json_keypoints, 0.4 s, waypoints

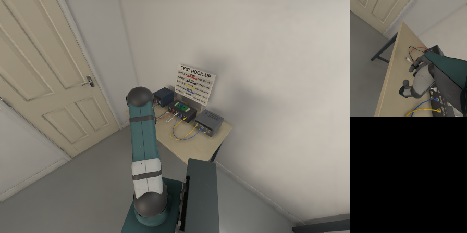R 277 -528 98, -15 -10 -98, 58 -82 -1, 16, tips 17 25 107, 17 69 108, 6 44 74. Base. Head -78 43. Camera -43 92 850, 15 -72 -68, -98 -20 0
{"arm": {"points": [295.0, -516.5, 216.0, 266.7, -513.2, 98.0, 287.5, -542.7, 97.8], "thumb": [17.1, 25.4, 106.6], "index": [17.5, 68.9, 107.6], "middle": [6.3, 44.0, 74.0]}, "base": [0.0, 0.0, 0.000], "head": [-1.366, 0.744]}

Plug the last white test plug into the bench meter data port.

{"arm": {"points": [333.8, -637.9, 201.1, 311.0, -630.6, 82.1, 329.8, -661.6, 82.2], "thumb": [17.0, 25.6, 106.6], "index": [17.5, 69.6, 107.7], "middle": [6.3, 44.0, 74.1]}, "base": [0.1, 0.0, 0.000]}
